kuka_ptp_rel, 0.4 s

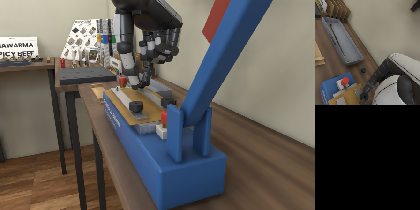R joints 16 -3 99 11 72 -77, 575 -27 103, -1 1 -100, 85 53 -1, 5, tips 20 47 176, 23 84 178, 9 62 98, -14 57 87, -30 57 78. Torso joints 204. Base. Camera 411 -507 205, 37 88 -31, 92 -39 0

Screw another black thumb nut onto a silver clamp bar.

PTP_REL {A1 -6.62, A2 -5.58, A3 5.42, A4 -15.00, A5 -12.93, A6 40.91}
GRIP(0.0)
SET_thumb({thumb_x 1.6, thumb_y -1.0, thumb_z -0.4})
SET_middle({middle_x 0.1, middle_y 0.3, middle_z -5.7})
SET_ring({ring_x -0.5, ring_y 1.2, ring_z -5.1})
SET_little({little_x -1.3, little_y 1.7, little_z -4.7})
